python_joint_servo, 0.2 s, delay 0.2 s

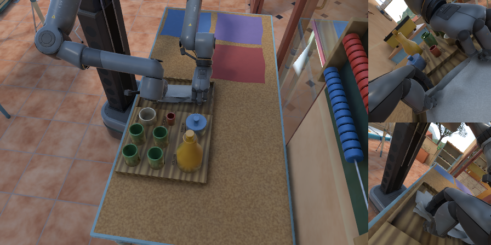R joints -6 57 -8 103 97 -88 -93, 361 -342 27, -6 7 -100, -25 96 9, 20, tips 14 28 123, 25 64 125, 6 65 125, -13 40 66. L joints 73 -6 -94 53 76 -27 3, 518 -281 32, 5 -2 -100, -26 97 -3, 19, tips 17 -29 123, 25 -64 124, 6 -64 125, -13 -41 67. Torso joints 718. Base. Camera 736 -952 836, -22 54 -81, 92 39 0
right.servo_j([-0.104, 1.000, -0.145, 1.801, 1.693, -1.544, -1.615])
right.gripper.move(0.020)
right.move_thumb(0.014, 0.028, 0.123)
right.move_index(0.025, 0.064, 0.125)
right.move_middle(0.006, 0.065, 0.125)
right.move_ring(-0.013, 0.040, 0.066)
left.servo_j([1.281, -0.098, -1.644, 0.916, 1.328, -0.472, 0.056])
left.gripper.move(0.019)
left.move_thumb(0.017, -0.029, 0.123)
left.move_index(0.025, -0.064, 0.124)
left.move_middle(0.006, -0.064, 0.125)
left.move_ring(-0.013, -0.041, 0.067)
torso.move(0.718)
base.move(0.000, 0.000, 0.000)

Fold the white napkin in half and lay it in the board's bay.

right.servo_j([-0.099, 1.004, -0.145, 1.792, 1.685, -1.543, -1.621])
right.gripper.move(0.024)
right.move_thumb(0.015, 0.023, 0.124)
right.move_index(0.025, 0.064, 0.124)
right.move_middle(0.006, 0.064, 0.125)
right.move_ring(-0.013, 0.041, 0.066)
left.servo_j([1.284, -0.135, -1.627, 0.860, 1.367, -0.484, 0.006])
left.move_thumb(0.016, -0.029, 0.123)
left.move_ring(-0.014, -0.040, 0.067)
